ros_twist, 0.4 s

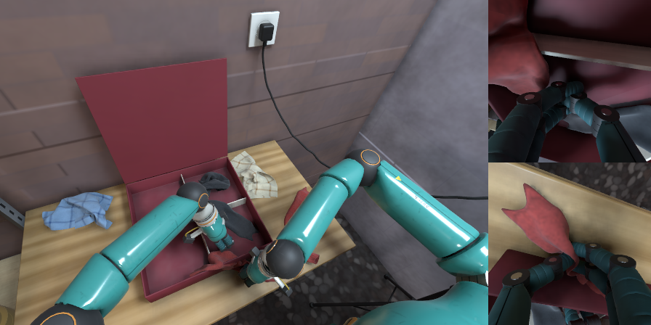R 379 118 762, 26 6 -96, -36 93 -4, 0, tips 0 -3 140, 12 7 144, -12 7 145. L 473 153 761, -21 -31 -93, 98 -2 -22, 0, tips 0 -10 139, 12 8 141, -12 9 142. Base. Camera 224 278 1447, 56 -34 -75, -43 -90 8

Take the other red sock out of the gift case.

right_twist: {linear: {x: 0.002, y: -0.007, z: 0.062}, angular: {x: 0.00, y: 0.00, z: 0.00}}
right_gripper: {position: 0.000}
right_thumb: {thumb_x: 0.000, thumb_y: 0.003, thumb_z: -0.001}
right_index: {index_x: 0.000, index_y: 0.000, index_z: 0.000}
right_middle: {middle_x: 0.000, middle_y: 0.000, middle_z: 0.000}
left_twist: {linear: {x: 0.001, y: -0.001, z: -0.005}, angular: {x: 0.00, y: 0.00, z: 0.00}}
left_gripper: {position: 0.000}
left_thumb: {thumb_x: 0.000, thumb_y: 0.000, thumb_z: 0.000}
left_index: {index_x: 0.000, index_y: 0.000, index_z: 0.000}
left_middle: {middle_x: 0.000, middle_y: 0.000, middle_z: 0.000}
cmd_vel: {linear: {x: 0.000, y: 0.000}, angular: {z: 0.000}}
